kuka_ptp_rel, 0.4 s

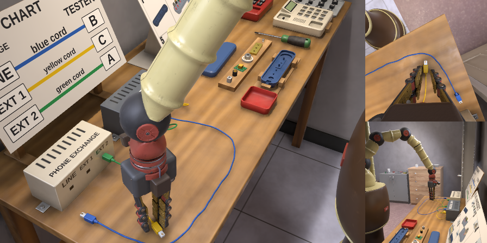R joints -36 35 34 80 0 31 -117, 522 355 24, 0 0 -100, 45 89 0, 24. Torso joints 305. Camera 254 766 716, 33 -68 -66, -90 -45 1

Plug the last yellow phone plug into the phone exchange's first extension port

GRIP(0.0)
